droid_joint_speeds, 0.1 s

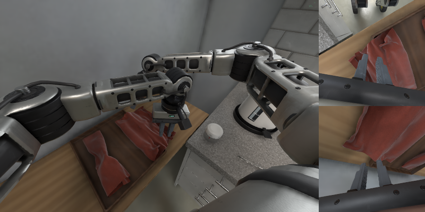R joints 86 34 -96 85 -80 57 -17, 520 -68 71, 10 43 -89, -91 41 10, 22. L joints 83 -18 -93 72 -92 97 -107, 330 -140 68, -7 17 -98, 31 94 14, 19. Torso joints 482. Base. Head -22 45. Camera 115 -30 448, 66 -27 -71, -37 -93 0

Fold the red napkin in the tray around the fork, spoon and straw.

[0.05, 0.01, -0.04, -0.16, -0.05, 0.18, -0.35, 0.80, 0.01, -0.02, 0.02, -0.07, -0.20, -0.32, -0.24, 0.79, 0.000, 0.000, 0.000, 0.00, 0.00, 0.00]
